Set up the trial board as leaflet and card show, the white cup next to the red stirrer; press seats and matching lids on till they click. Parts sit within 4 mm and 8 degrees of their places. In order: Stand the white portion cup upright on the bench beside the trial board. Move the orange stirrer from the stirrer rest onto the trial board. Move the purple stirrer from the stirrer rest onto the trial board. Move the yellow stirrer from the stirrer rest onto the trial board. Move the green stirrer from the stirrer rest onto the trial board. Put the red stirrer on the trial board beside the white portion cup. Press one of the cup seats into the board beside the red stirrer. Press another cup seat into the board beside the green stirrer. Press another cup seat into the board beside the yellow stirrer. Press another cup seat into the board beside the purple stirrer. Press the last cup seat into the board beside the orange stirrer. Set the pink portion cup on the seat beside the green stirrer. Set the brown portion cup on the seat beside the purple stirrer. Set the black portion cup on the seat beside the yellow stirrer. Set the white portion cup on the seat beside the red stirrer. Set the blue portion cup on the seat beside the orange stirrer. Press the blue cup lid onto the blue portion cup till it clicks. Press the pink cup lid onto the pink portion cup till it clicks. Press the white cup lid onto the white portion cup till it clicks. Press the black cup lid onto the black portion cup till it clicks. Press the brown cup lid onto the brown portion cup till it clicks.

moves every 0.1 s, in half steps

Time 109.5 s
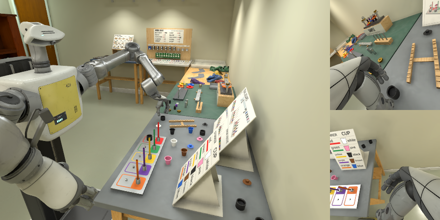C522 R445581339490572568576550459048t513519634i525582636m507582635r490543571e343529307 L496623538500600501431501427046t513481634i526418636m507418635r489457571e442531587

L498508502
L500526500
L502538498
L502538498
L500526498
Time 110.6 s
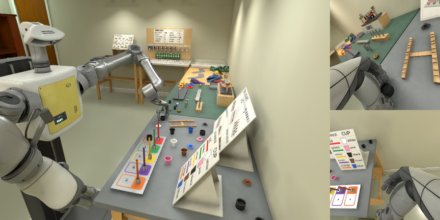C522 R445581339490572568576550459048t513519634i525582636m507582635r490543571e343529307 L497631538500600501431501427042t514479634i526420636m507421635r489457571e446534585

Lt502490500i500511500m500510500
Lt501496500i500506500m500505500
Lt501497500i500505500m500505500
Lt500501500i500502500m499501500
Lt501488497i499508498m499507498r500500499
Lt502475492i498513496m499512495r500500497
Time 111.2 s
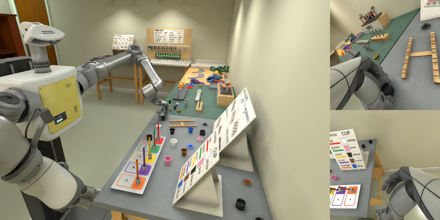C522 R445581339490572568576550459048t513519634i525582636m507582635r490543571e343529307 L497631538500600501431501427027t515472634i526430636m507429636r489457571e446534585

L498484496t503471490i498514495m500513494
L495460484t502475492i498512496m500511495r500500497
L488436464t502477493i498513496m500512495r500500497e503472488
L482420445t501478494i498511497m499511496r500500497
L479414429t501481495i499510497m499509497r500500497
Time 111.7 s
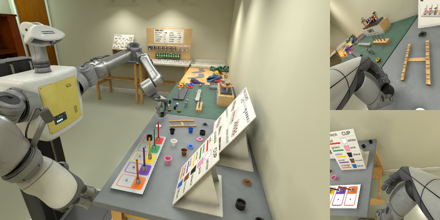C522 R445581339490572568576550459048t513519634i525582636m507582635r490543571e343529307 L495620531500600501431501427024t515471634i525431635m507430635r489457566e446529583

L479416423t501483496i499508498m500508498r500499497
L476426419t500487497i499507498m500507498r500499497
L470436413t500489497i499506498m500506498r500499497
L466450403t500491498i499504499m500505498r500499498e559470423
L467464395t499493498m500504498
